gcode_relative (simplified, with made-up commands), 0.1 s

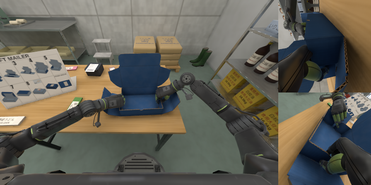R 452 -132 35, -1 9 -100, -2 100 9, 0, tips 16 41 123, 17 52 123, 6 46 62, -11 43 56, -22 41 51. L 473 116 40, 81 -12 -58, 7 99 -10, 0, tips 15 -43 122, 16 -53 125, 6 -45 63, -10 -42 56, -22 -42 51. Base. Head 0 49. Camera 99 1 538, 66 0 -75, 0 -100 0

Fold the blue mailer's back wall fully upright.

T1 G91 G1 X0.1 Y-0.2 Z9.8
T1 M100 (thumb) -0.2 -6.9 1.8
T1 M100 (index) -1.5 6.7 2.1
